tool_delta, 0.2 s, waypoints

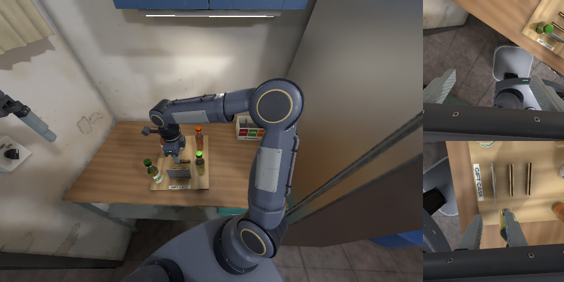R -143 490 351, 1 100 -1, -3 1 100, 32. L -425 233 199, 0 100 0, 91 0 42, 110. Base. Head -25 48. Camera 706, 0 74 67, 100 0 0

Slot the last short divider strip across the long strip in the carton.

R501501542500501500500 L500500500500500500500 B500500500
